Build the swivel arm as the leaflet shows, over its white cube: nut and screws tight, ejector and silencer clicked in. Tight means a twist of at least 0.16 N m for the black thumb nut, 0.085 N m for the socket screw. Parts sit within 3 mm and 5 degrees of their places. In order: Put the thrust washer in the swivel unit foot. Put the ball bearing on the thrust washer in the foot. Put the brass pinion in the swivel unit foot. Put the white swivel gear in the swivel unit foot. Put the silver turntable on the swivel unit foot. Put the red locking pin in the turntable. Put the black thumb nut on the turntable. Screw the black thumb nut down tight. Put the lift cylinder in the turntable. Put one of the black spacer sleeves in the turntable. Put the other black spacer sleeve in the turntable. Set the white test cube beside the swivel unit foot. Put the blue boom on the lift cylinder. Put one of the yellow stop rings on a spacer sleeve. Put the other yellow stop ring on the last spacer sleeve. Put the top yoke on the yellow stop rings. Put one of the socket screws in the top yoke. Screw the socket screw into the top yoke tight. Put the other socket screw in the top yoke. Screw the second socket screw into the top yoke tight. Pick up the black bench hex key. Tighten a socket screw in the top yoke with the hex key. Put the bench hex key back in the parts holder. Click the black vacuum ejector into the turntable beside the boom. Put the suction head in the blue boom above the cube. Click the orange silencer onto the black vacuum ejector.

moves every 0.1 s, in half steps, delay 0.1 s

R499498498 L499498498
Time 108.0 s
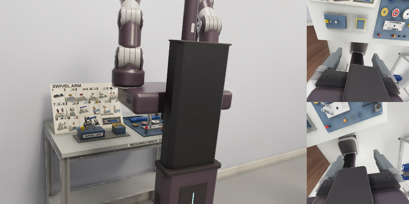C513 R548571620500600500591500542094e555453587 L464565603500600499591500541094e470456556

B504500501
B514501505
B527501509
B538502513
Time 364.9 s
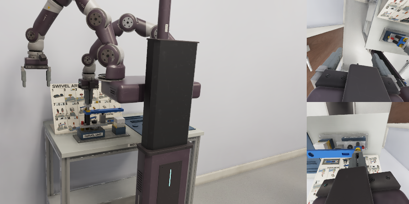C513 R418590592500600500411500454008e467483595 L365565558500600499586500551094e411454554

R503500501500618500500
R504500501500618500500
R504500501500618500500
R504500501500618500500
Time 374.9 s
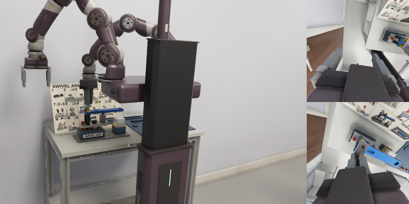C513 R418590592500600500515500599015e467483595 L365565558500600499586500551094e412454554

R504498499500382500500
R502498499500382500500
R503498501500382500500
R503500501500382500500
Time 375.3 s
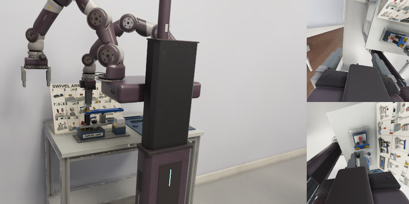C513 R418590592500600500432500574015e467483596 L366565558500600499586500551094e412454554

R504500499502382499500
R504498499502384499500
R502498499500382500500
R503498501500382500500
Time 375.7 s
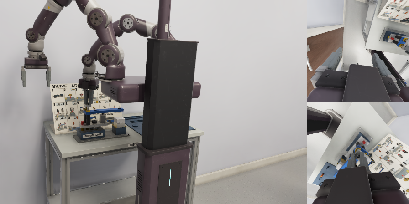C513 R418590592501600500400501494015e467483595 L365565558500600499586500551094e412454554

R503498501500382500500
R502498499500382500500
R502498499500384500500
R504498499500406500500
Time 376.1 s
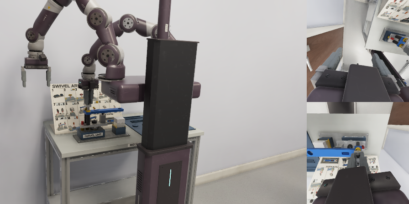C513 R418590592500600501443501418015e467483595 L366565558500600499586500551094e412454554

R504498499500438500485
R503500501498488501500
R503500501498536501500
R502500499500580500500
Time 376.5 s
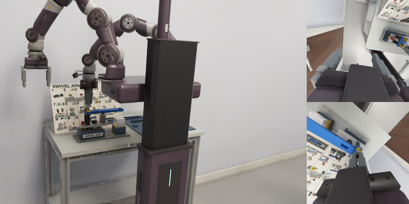C513 R418590592500600500470500405009e467483596 L366565558500600499586500551094e412454554

R502500499500606500500
R502500499501618502500
R504500501501620502500
R504500501500618500500
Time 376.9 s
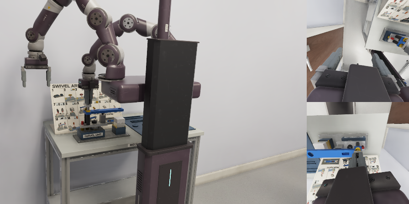C513 R418590592500600500411500455008e467483595 L366565558500600499586500551094e412454554

R503500501500618500500
R502500499500618500500
R504500501500618500500
R504500501500616500500
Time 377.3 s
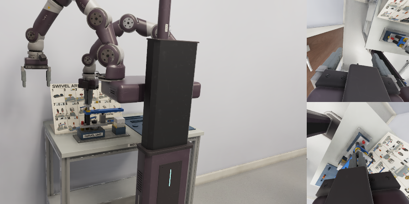C513 R418590592500600500409500541008e467483595 L365565558500600499586500551094e412454554

R504500501500618500500
R504500499500618500500
R504500499500618500500
R503500501498616501500
